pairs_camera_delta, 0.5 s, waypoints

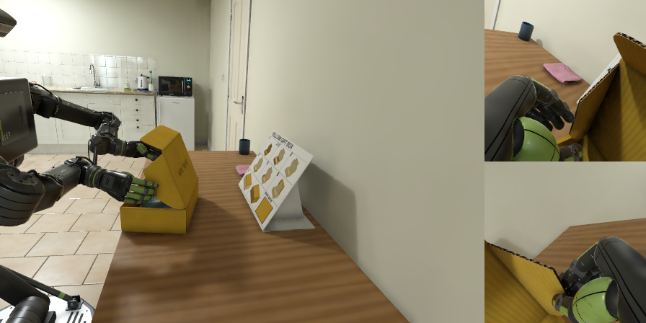R -268 75 877, 79 25 56, 54 12 -83, 0, tips 16 40 124, 21 54 126, 4 55 124, -13 61 121, -28 51 109. L -312 -16 1142, 86 51 -4, -27 39 -88, 26, tips 15 -26 125, 21 -67 126, 4 -67 126, -13 -70 123, -29 -68 111. Base. Camera 511, 5 -95 -29

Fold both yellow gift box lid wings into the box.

R: position x=-1 y=+3 z=+2 rotation rx=-0.4 ry=-0.5 rz=+0.3 thumb thumb_x=-2 thumb_y=+9 thumb_z=-3 index index_x=-1 index_y=-15 index_z=-6 middle middle_x=+0 middle_y=-2 middle_z=+0 ring ring_x=+0 ring_y=+0 ring_z=+0 little little_x=+0 little_y=+0 little_z=+0 | L: position x=+21 y=-34 z=+7 rotation rx=-1.3 ry=-1.6 rz=+7.3 grip=+29 thumb thumb_x=+0 thumb_y=+12 thumb_z=+0 index index_x=-1 index_y=-20 index_z=-2 middle middle_x=+0 middle_y=-14 middle_z=+0 ring ring_x=+0 ring_y=-11 ring_z=-1 little little_x=+2 little_y=-16 little_z=-2 | base forward=+0 left=+0 turn_left=+0.0
